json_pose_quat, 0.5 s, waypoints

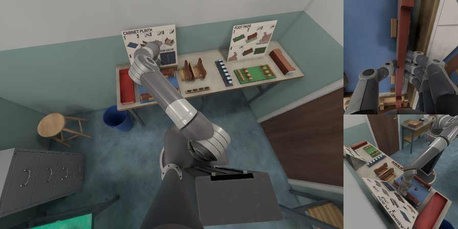R 743 251 78, 15 3 -99, 98 16 15, 11, tips 0 -18 175, 30 17 177, 0 16 178, -30 16 178. Base. Camera -3 153 903, 37 -2 -93, -6 -100 0
{"arm": {"position": [0.743, 0.251, 0.078], "rotation": [0.048, 0.645, 0.760, 0.061], "gripper": 0.011, "thumb": [0.000, -0.018, 0.175], "index": [0.030, 0.017, 0.177], "middle": [0.000, 0.016, 0.178], "ring": [-0.030, 0.016, 0.178]}, "base": [0.000, 0.000, 0.000]}

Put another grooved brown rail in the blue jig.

{"arm": {"position": [0.743, 0.252, 0.075], "rotation": [0.050, 0.645, 0.760, 0.057], "gripper": 0.000, "thumb": [0.000, 0.007, 0.163], "index": [0.030, 0.003, 0.172], "middle": [0.000, 0.003, 0.172], "ring": [-0.030, 0.003, 0.173]}}
